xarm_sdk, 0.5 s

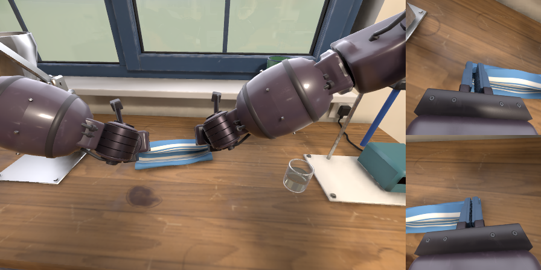R 737 26 952, 75 21 -62, 27 -96 0, 2. L 679 237 952, 75 21 -62, 26 -96 0, 9. Head 4 34. Camera 260 6 1282, 82 6 -56, 7 -100 0
right.set_servo_cartesian([736.8, 26.2, 951.8, -179.7, -51.5, 15.3])
right.set_gripper_position(20)
left.set_servo_cartesian([678.8, 237.0, 951.7, 179.9, -51.5, 15.4])
left.set_gripper_position(78)
head.move(4.3, 34.4)

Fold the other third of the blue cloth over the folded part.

right.set_servo_cartesian([733.6, 25.9, 949.6, -179.9, -52.9, 15.3])
right.set_gripper_position(36)
left.set_servo_cartesian([675.7, 236.1, 949.2, 179.8, -52.6, 15.5])
left.set_gripper_position(70)
